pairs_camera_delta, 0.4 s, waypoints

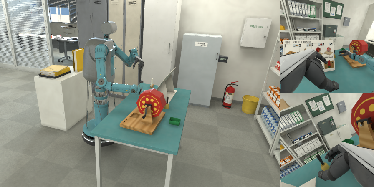R 154 27 1704, 74 21 64, 56 33 -76, 44, tips 15 17 124, 21 76 125, 4 76 125. L -24 -255 1955, -25 90 -37, -95 -15 28, 47, tips 15 -4 125, 15 -89 125, 7 -44 75. Base. Camera 756, 4 -93 -37

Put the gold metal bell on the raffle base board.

R: position x=+22 y=+40 z=-5 rotation rx=-1.0 ry=+0.9 rz=+1.5 grip=+1 thumb thumb_x=+0 thumb_y=+0 thumb_z=+0 index index_x=+0 index_y=+0 index_z=+0 middle middle_x=+0 middle_y=+0 middle_z=+0 | L: rotation rx=+0.0 ry=+0.0 rz=+0.0 grip=-1 thumb thumb_x=+0 thumb_y=+0 thumb_z=+0 middle middle_x=+0 middle_y=+0 middle_z=+0 | base forward=+0 left=+0 turn_left=+0.0
